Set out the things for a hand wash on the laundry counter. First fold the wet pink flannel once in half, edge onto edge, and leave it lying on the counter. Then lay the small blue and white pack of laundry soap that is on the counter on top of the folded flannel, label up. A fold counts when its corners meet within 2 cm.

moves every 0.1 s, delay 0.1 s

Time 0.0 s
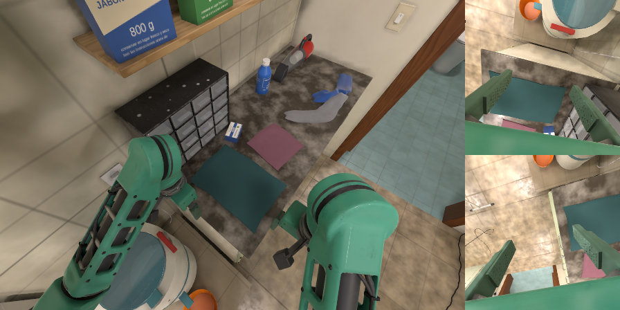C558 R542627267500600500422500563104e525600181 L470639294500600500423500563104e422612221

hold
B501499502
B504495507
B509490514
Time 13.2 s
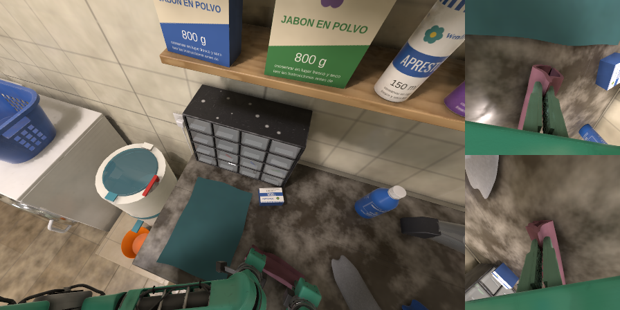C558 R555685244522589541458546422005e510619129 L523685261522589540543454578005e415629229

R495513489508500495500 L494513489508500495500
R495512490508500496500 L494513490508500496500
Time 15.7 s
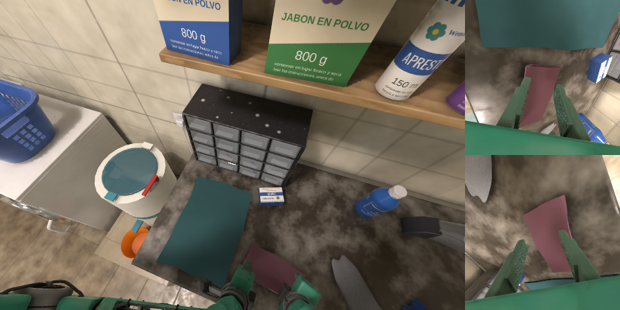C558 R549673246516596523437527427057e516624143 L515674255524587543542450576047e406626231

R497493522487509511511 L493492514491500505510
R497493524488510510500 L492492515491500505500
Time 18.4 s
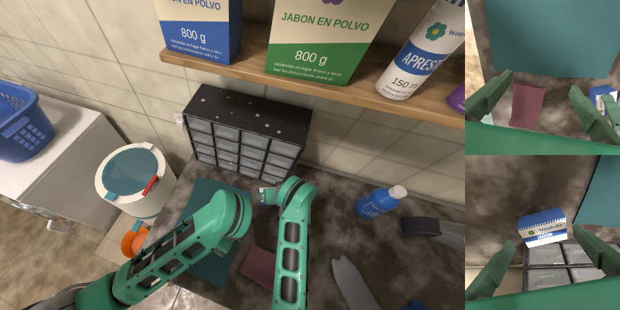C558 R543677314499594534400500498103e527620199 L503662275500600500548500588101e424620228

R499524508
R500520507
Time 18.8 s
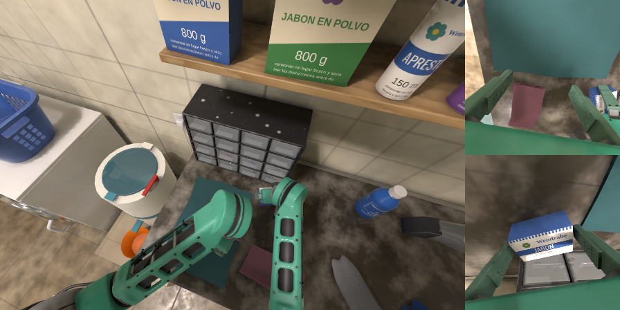C558 R543686317499594534400500498103e528619203 L503662275500600500548500588101e424620228

R500500500
hold
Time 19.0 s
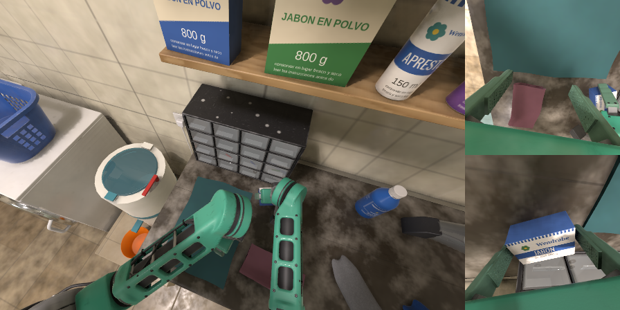C558 R543686317499594534400500498103e528619202 L503662275500600500548500588101e424620228

hold
R500500500500500500471
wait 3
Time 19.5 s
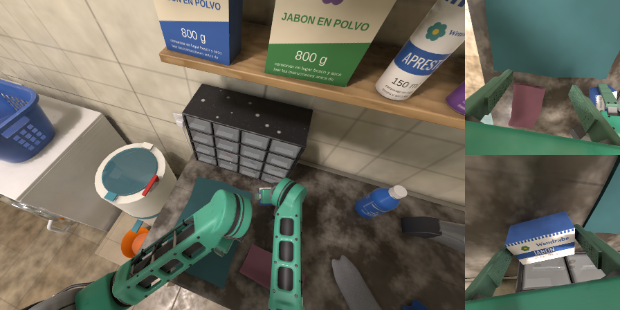C558 R543686317499594534400500498101e528619202 L503662275500600500548500588101e424620228

hold
hold
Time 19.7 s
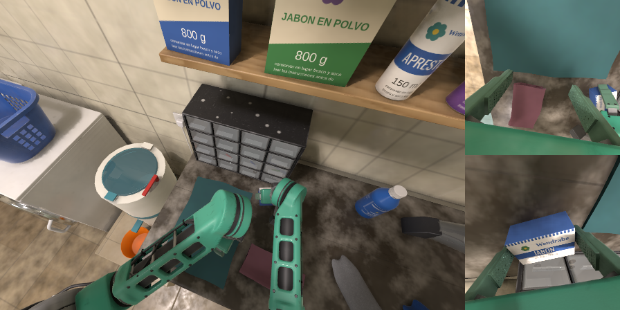C558 R543686317499594534400500498090e528619202 L503662275500600500548500588101e424620228

hold
hold
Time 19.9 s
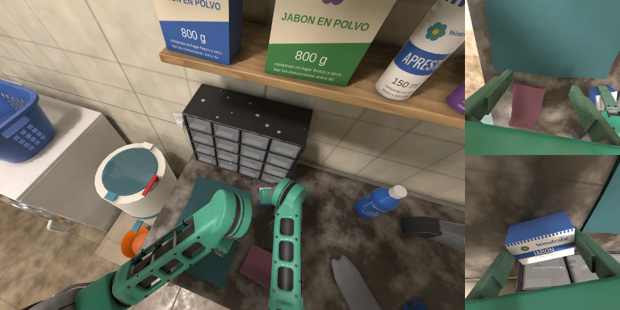C558 R543686317499594534400500498089e528619202 L503662275500600500548500588101e424620228

hold
hold
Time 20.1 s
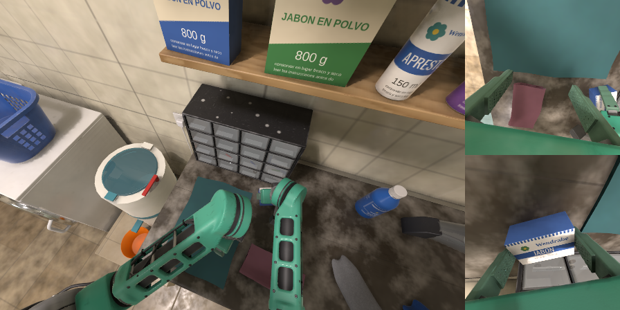C558 R543686317499594534400500498089e528619202 L503662275500600500548500588101e424620228

R500494498
R500484494
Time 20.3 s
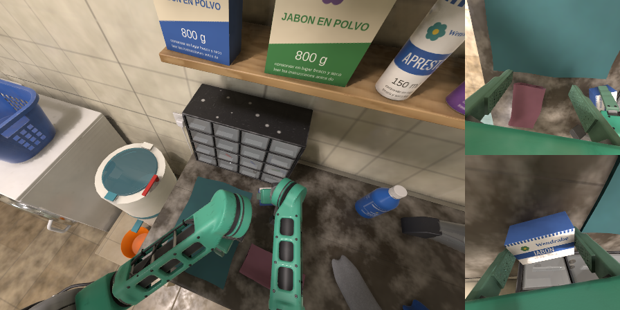C558 R543686317499594534400500498089e527619202 L503662275500600500548500588101e424620228

R501473492
R501469490
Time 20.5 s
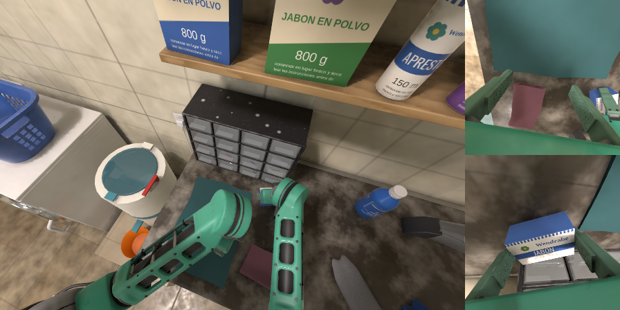C558 R543681315499594534400500498089e527620200 L503662275500600500548500588101e424620228

R501474491
R500486495
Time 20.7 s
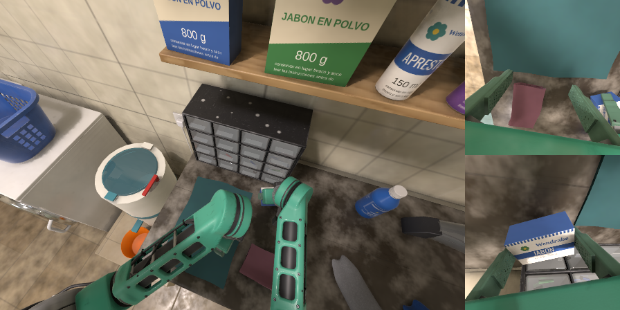C558 R543675313499594535400500498089e527620198 L503662275500600500548500588101e424620228

hold
hold
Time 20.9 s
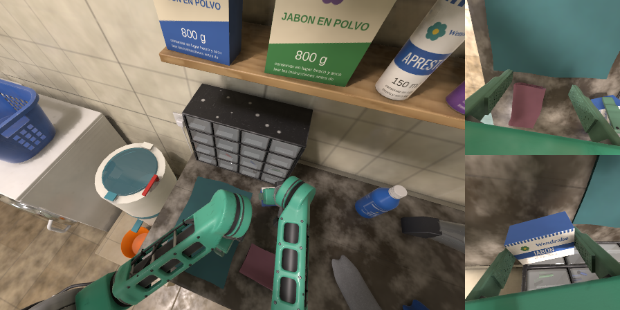C558 R543674313499594534400500498089e527620198 L503662275500600500548500588101e424620228

hold
hold
R499499488500503500500
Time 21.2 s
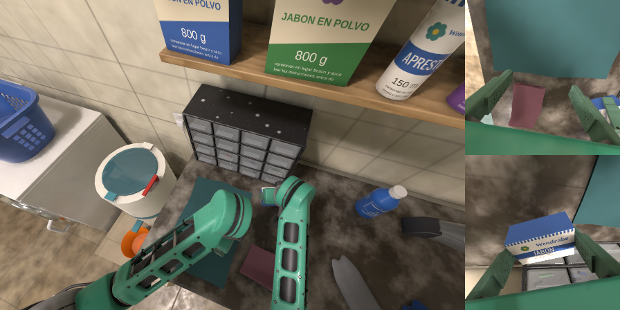C558 R543674313499594534400500498089e527620198 L503662275500600500548500588101e424620228

R497499475500506500500
R495500459500509500500
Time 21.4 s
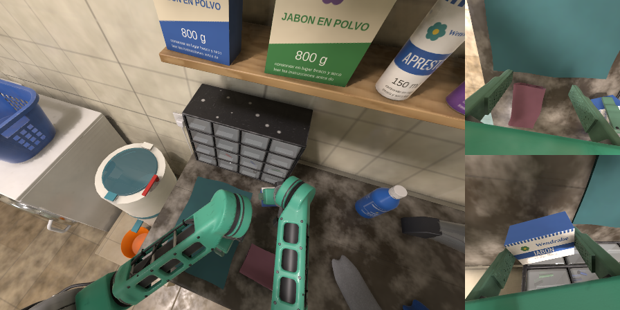C558 R543674310500594534400500500089e526622193 L503662276500600500548500588101e424620228

R495500451500512500500
R495500446500513500500
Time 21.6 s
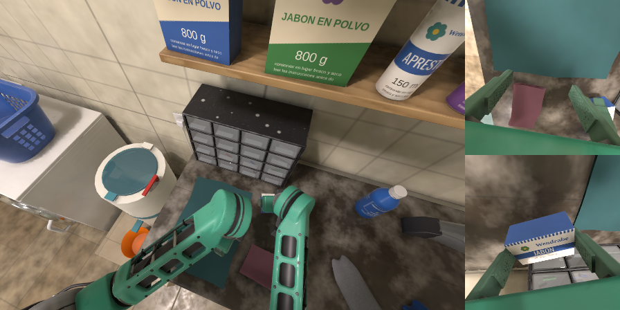C558 R542674298503594535400500510089e524626184 L503662276500600500548500588101e424620228

R494500445499514500500
R494500444499514500500
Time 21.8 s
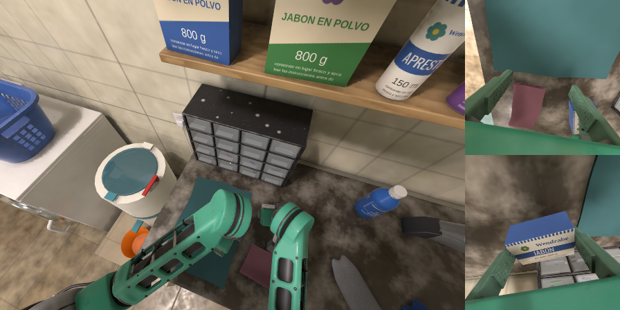C558 R541674290506594534401500516089e522629173 L503662275500600500548500588101e424620228

R494499443500514500500
R494500443500513500500
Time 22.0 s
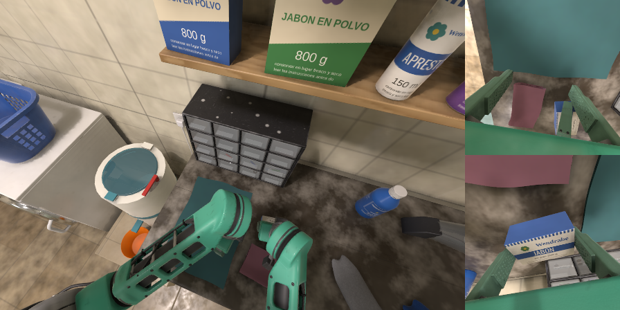C558 R540674279509594533403500526089e520630162 L503662276500600500548500588101e424620228

R494500444499513500500
R495503448499513500500
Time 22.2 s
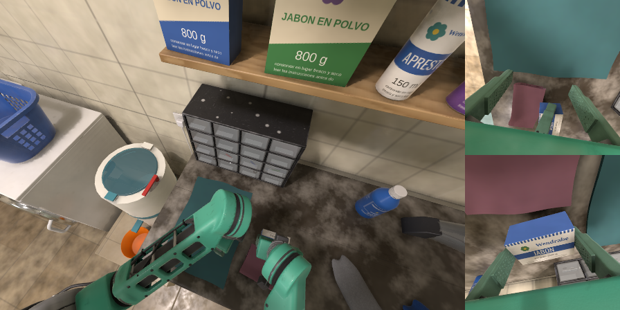C558 R538674267512594533406500535089e519630151 L503662275500600500548500588101e424620228

R496507454500512500500
R497515470500507500500
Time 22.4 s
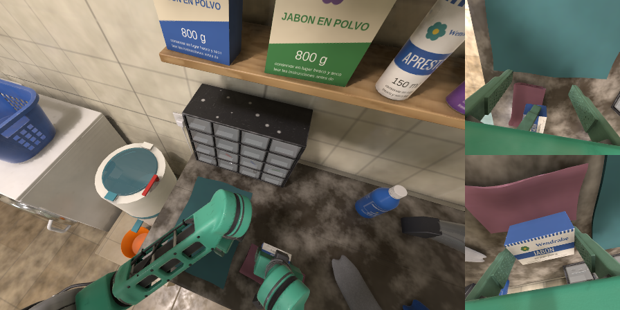C558 R537675255515594531411500545089e518630142 L503662275500600500548500588101e424620228

R499521487
R500521499
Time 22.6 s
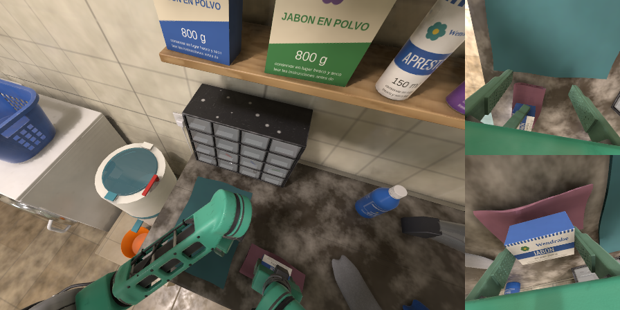C558 R537678251516594531412500547089e518629139 L503662275500600500548500588101e424620228

R500516501
R499508500
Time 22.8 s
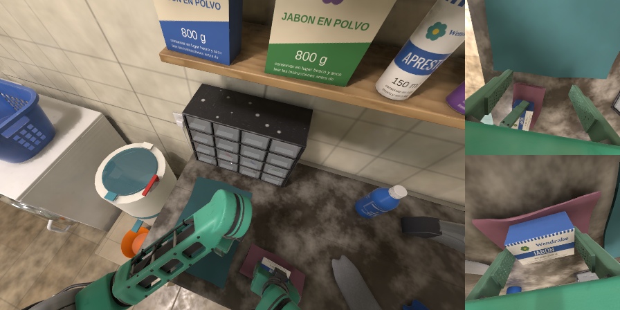C558 R537682251516594530412500547089e518630138 L503662276500600500548500588101e424620228

R500503500
hold
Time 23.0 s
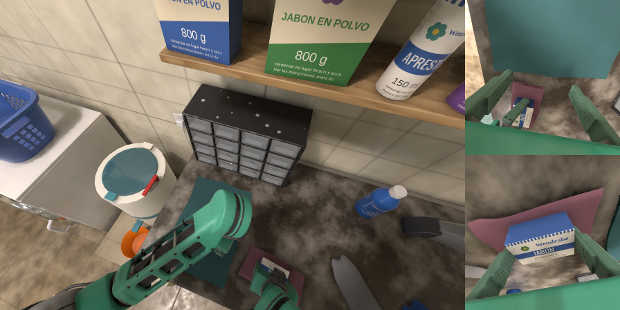C558 R537683252516594531412500547089e518630138 L503662275500600500548500588101e424620228

hold
hold
R500500500500500500515e501506502
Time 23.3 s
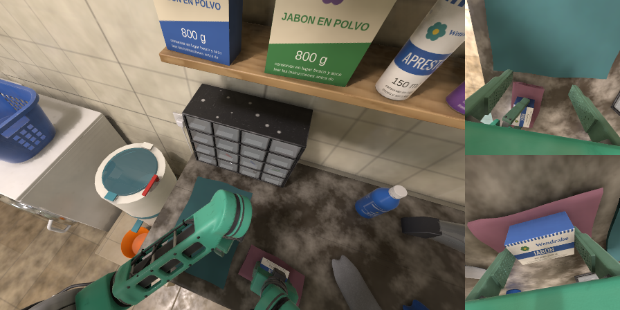C558 R537684252516594531412500547089e518630138 L503662275500600500548500588101e424620228

Re500506501
hold
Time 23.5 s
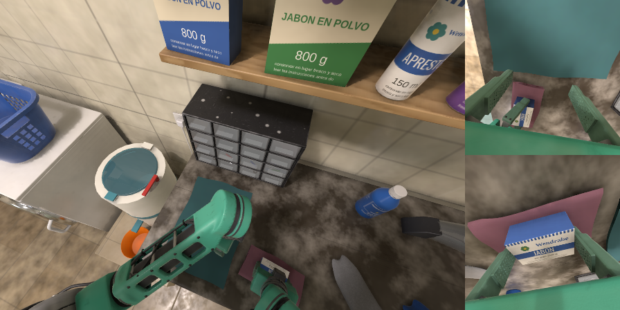C558 R537683252516594531412500547089e518631138 L503661275500600500548500588101e424620228

hold
hold
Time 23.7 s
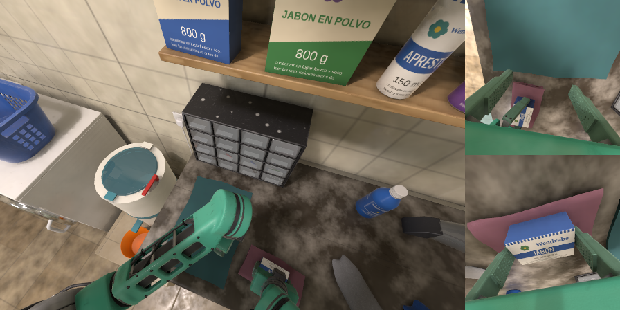C558 R537683252516594531412500547104e518631138 L503661275500600500548500588101e424620228

hold
R500494500
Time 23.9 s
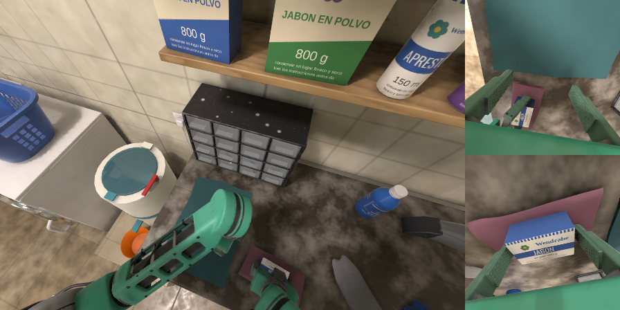C558 R537683252516594531412500547104e518631138 L503661275500600500548500588101e424620228

R500484500
R501471499
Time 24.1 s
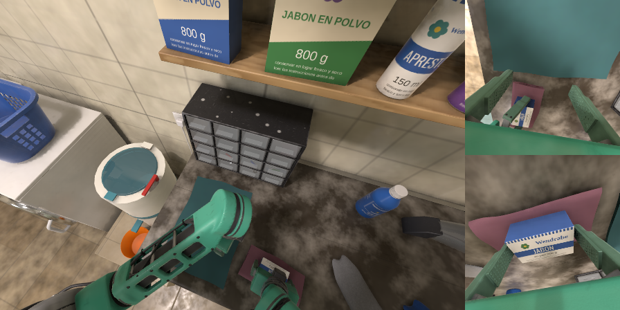C558 R537680252516594531412500547104e518631138 L503661275500600500548500588101e424620228

R503460497
R509454491
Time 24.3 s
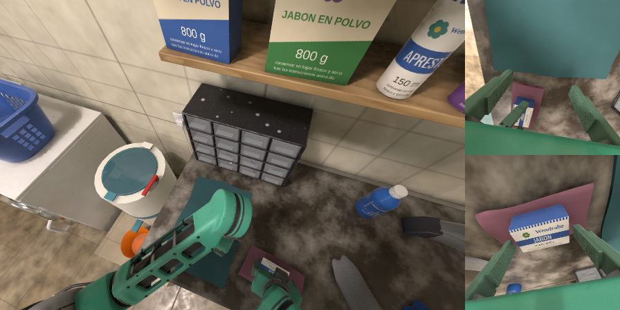C558 R537672251516594531412500547104e518630139 L503661275500600500548500588101e424620228

R517455484
R522460478
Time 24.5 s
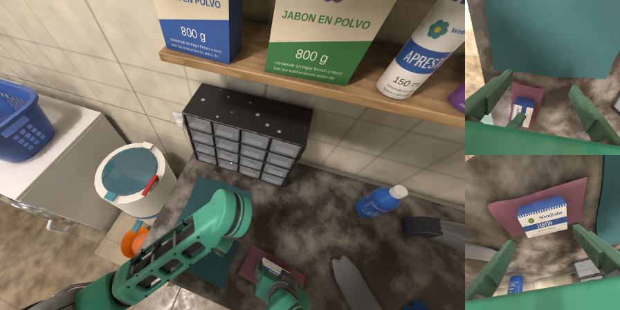C558 R540663248516594531412499547104e517628138 L503661276500600500548500588101e424620228

R524465476
R521471479
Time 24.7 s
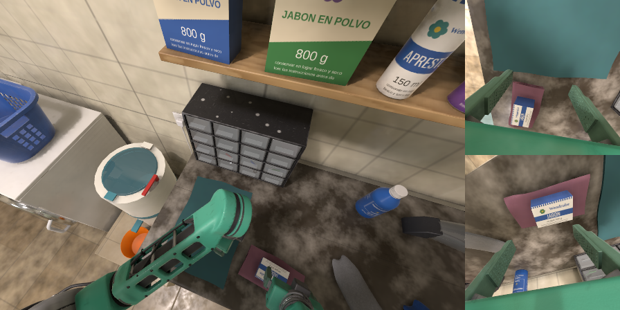C558 R546654242516594531412499547104e515627137 L503661275500600500548500588101e424620228

R517478484
R511487490
